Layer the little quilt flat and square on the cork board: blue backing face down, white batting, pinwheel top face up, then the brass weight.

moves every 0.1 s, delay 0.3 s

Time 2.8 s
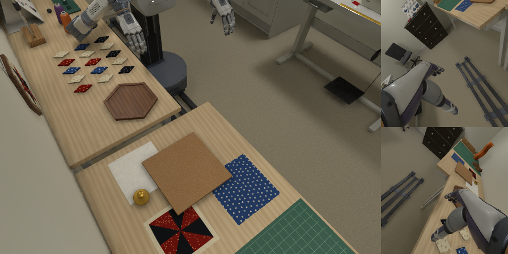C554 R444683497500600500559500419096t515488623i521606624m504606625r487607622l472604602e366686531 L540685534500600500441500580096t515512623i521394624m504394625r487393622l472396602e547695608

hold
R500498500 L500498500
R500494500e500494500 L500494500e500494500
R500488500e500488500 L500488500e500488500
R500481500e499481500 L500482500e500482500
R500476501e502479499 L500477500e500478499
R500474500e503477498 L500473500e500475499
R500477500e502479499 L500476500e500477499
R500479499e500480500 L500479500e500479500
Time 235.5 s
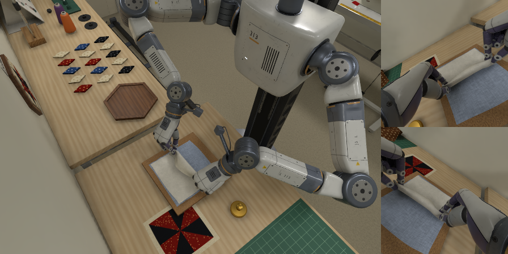C554 R489705368518597483431500428000t513537625i520550625m506545563r490543556l478542551e457620455 L514705338487597521585500553000t515463625i516447626m506455563r490457556l478458551e621676321

L501502500
hold
hold
L500500500
hold
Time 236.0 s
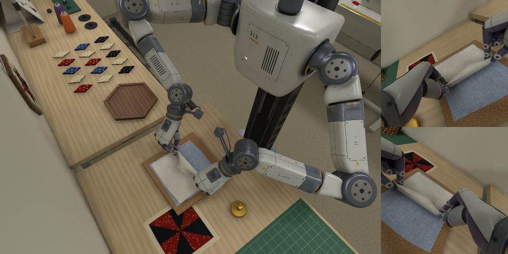C554 R490707369519597484430502428000t513537625i520550625m506545563r490543556l478542551e457621455 L515707339489597522585498553000t515463625i516447626m506455563r490457556l478458551e621676321

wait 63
R501500501 L501500501
R505500504500501500500t503512497i498489496m500500501r500500501l500500501 L506501504t501488496i502511496m500500501r500500501l500500501
R511501509500502500500t502490501i496512502m500499505r500497503l500500503 L512501508t500511501i499488502m500501505r500500503l501501504
R516501513t503467501i496535502m500501507r500497506l501498506e500502500 L517501510t500534501i498464501m500501509r500502507l501502506
R518501515500501500500t504461500i499539501m500499509r500499505l501498507 L519500510t500540499i499458499m500499507r500502508l501502506
R518500515500501500500t501471498i499534498m500499507r500500504 L519500510m500499504
R518500515500502499500l500499503 L518500510m500500503r500501503l500501502
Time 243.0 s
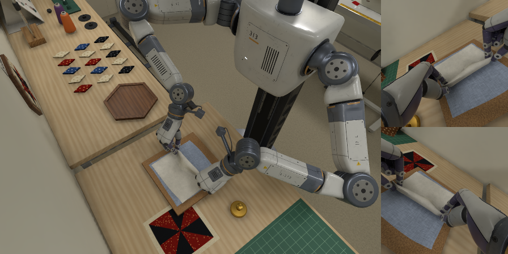C554 R493708371519597484429502429003t513532625i516556627m506544566r490541558l478541553e456622455 L518708341489597522585498553004t515467626i516441627m506456567r490457558l479459554e625676321

R517500513t500496499i500507498r500500502 L516501510i500497499l500500502
R514501511500501500500r500500502 L513501508t500501500l500500501
R508501506r500500502 L508500505
Rr500500502
R500500500
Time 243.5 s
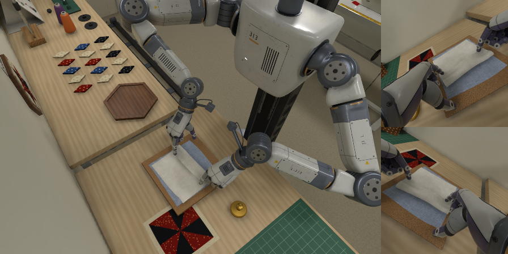C554 R501708378519597483428502431059t515496624i515597625m506544574r490540564l478539560e456624455 L527708346488597522585498553059t515503624i515403625m506456574r490460566l479461559e632675322

hold
hold
R501499501 L501500501
R502500502 L502500501
R504500503 L504500502
R505500504 L505500503
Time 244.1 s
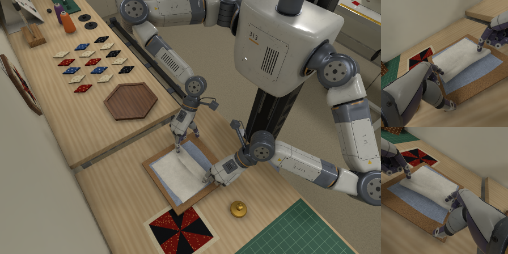C554 R502708379518597483428502431059t515496624i515597625m506544574r490540566l478539560e456624454 L528708347488597522585498553059t515503624i515403625m506456574r490460566l479461560e633675322

R506500504 L505500504
R505500504 L504500504
R505500504 L504500504
R505500504 L505501504
R506500504 L505500504
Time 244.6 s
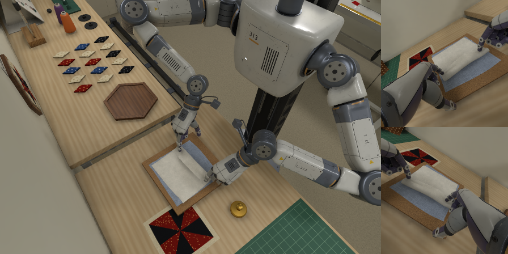C554 R504708381518597483428502431059t515496624i515597625m506544574r490540566l478539560e456625454 L530708348488597522585498553059t515503624i515403625m506456574r490460566l479461560e634675322

R506499504 L505500504
R505499503 L505499503
R503499503 L505499503e505494499
R503500502 L504499502
R502500502 L502500502
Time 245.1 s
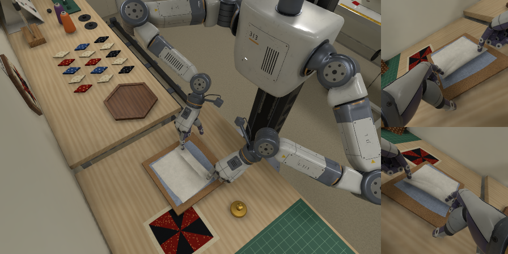C554 R507707383518597483428502431059t515496624i515597625m506544575r490540566l478539560e456625454 L532708350488597522585498553059t515503624i515403625m506456574r490460566l479461560e636674323

hold
L500500501
hold
hold
hold
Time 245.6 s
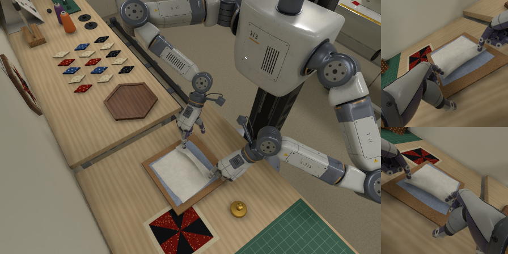C554 R508707383518597483428502431059t515496624i515597625m506544575r490540566l478539560e456625453 L534707351489597522585498553059t515503624i515403625m506456574r490460566l479461560e637673323

R502500501 L501500501
R504500503 L503499502
R506499504 L505498503
R507498505 L506497504
R507496505 L506496505
R507495505e501496497 L506495505
R505493504 L505494504
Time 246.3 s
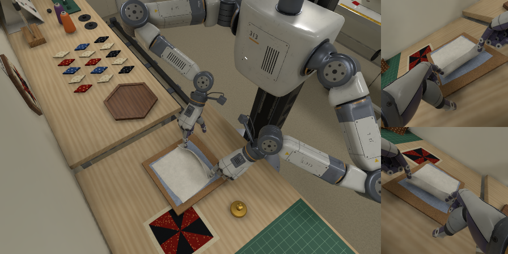C554 R510707385518597483427502431059t515496624i515597625m506544575r490540566l478539560e457626453 L535707352488597522585498553059t515503624i515403625m506456574r490460566l479461560e638673323

R505492503 L504493503
R504492502 L503491502
R502492501 L502491501
R500492500 L501491499
R499491500 L500491499
